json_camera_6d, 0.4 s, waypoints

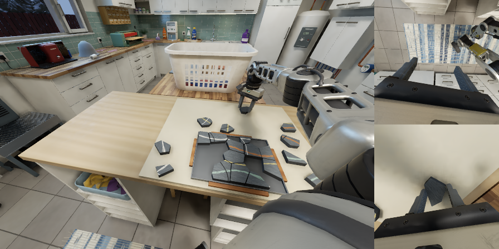R 322 -93 697, 0 76 65, -63 -50 60, 49. L -420 249 164, 0 76 65, 93 23 -27, 92. Base. Head -29 40. Camera 411, 0 -77 -64
{"right": {"position": [0.322, -0.093, 0.697], "rotation": [-0.780, 0.404, -0.477, -0.625, -0.503, 0.596], "gripper": 0.049}, "left": {"position": [-0.420, 0.249, 0.164], "rotation": [0.357, -0.609, 0.709, 0.934, 0.230, -0.272], "gripper": 0.092}, "base": [0.000, 0.000, 0.000], "head": [-0.512, 0.699]}

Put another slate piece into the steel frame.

{"right": {"position": [0.322, -0.102, 0.689], "rotation": [-0.783, 0.402, -0.475, -0.622, -0.505, 0.598], "gripper": 0.038}, "left": {"position": [-0.420, 0.249, 0.164], "rotation": [0.357, -0.609, 0.709, 0.934, 0.230, -0.272], "gripper": 0.092}, "base": [0.000, 0.000, 0.000], "head": [-0.511, 0.699]}
